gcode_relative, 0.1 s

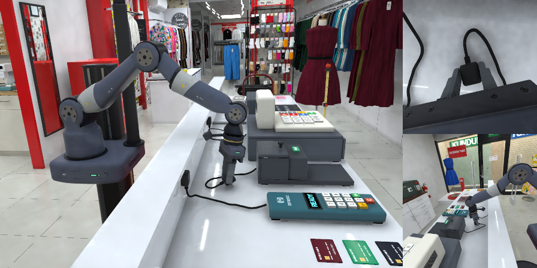R 171 556 36, 6 -15 -99, -93 -37 0, 36. Camera 1143 609 482, -95 -13 -29, -13 99 -4

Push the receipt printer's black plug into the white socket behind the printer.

G91 G1 X-0.2 Y0.4 Z-0.4 A0.0 B0.0 C0.0 S0.0
